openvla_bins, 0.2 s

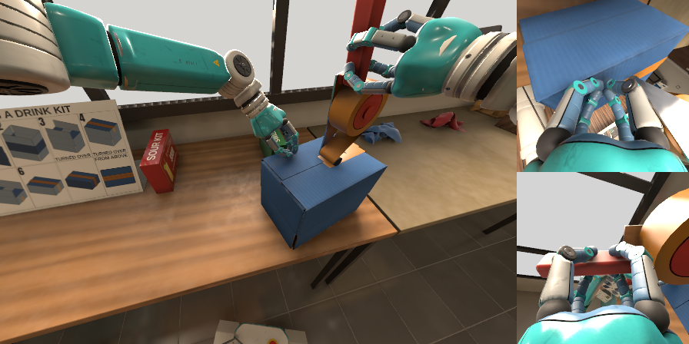R 160 -186 272, -51 -56 66, -43 82 37, 26, tips 0 -19 123, 20 0 122, 0 20 122, -20 0 123. L 80 -54 440, 62 67 41, 35 -71 61, 6, tips 0 10 123, 6 0 122, 0 -10 124, -9 0 123. Base. Head 6 44. Camera 469, 0 -72 -69

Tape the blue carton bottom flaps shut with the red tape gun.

108 137 121 133 134 122 21 128 128 128 128 127 128 128 128 128 128 128 128 128 128 128 128 128 128 10 128 128 128 129 128 128 128 128 128 128 128 128 128 128 128 128 128
